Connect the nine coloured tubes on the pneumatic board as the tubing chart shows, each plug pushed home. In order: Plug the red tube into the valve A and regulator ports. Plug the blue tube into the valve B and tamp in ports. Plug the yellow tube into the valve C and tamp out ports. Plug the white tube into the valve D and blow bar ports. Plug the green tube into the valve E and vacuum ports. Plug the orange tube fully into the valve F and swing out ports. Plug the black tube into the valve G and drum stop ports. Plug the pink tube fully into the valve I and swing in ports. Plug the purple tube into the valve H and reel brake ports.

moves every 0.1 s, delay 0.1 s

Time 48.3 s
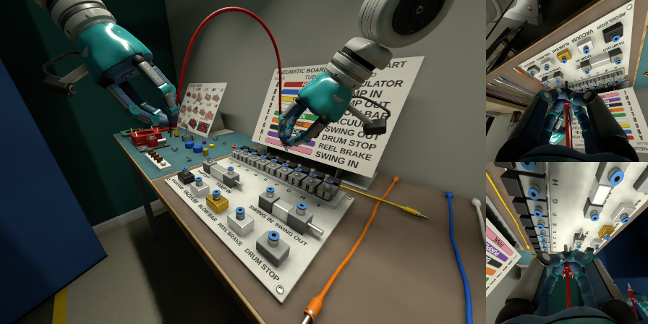C525 R521526335459584535409462484004t500495622i505500622m500512622r486500622e597444286 L465515321550586512424537553005t500504621i507500622m500486622r487500622e378469275 E500525

R475501546503511503500e466513517 L484520532502498494500
R475501547504511503500e466517516 L483520532502498494500
R475502548504511504500e464521515 L483520532502497494500
R474504548504511504500 L485520531502497495500
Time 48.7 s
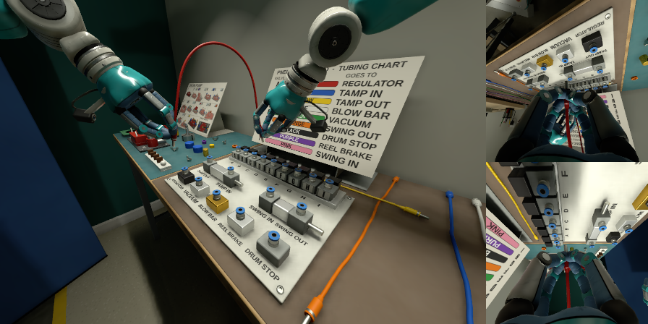C525 R510528356461580546409458497004t500495622i505500622m500512622r486500622e582451293 L458524335557581516425542552005t500504621i507500622m500486622r487500622e377477275 E500525

R474506547504510503500 L489522528502498495500
R475510543503507502500 L495522522502498496500
R476514538502505501500 L502523515
R482517527 L506521508501499499500
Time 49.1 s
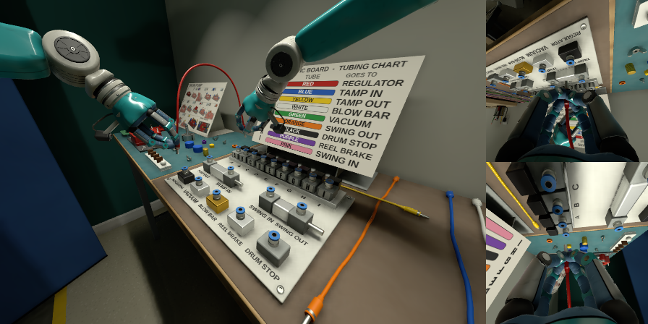C525 R498532375464577552411455506004t500495622i505500622m500512622r486500622e565467297 L456534346561577519427545550005t500504621i507500622m500486622r487500622e381486277 E500525

R488518516 L506519503t500496498i490500495m500508496r508500496e508508505
R495514507t500511493i483500488m500485491r516500491 L503514500e505505503
R499508501t500507496i489500493m500491495r510500495 L502507499
R500503499t500505497i491500495m500493497r507500497 L500503499
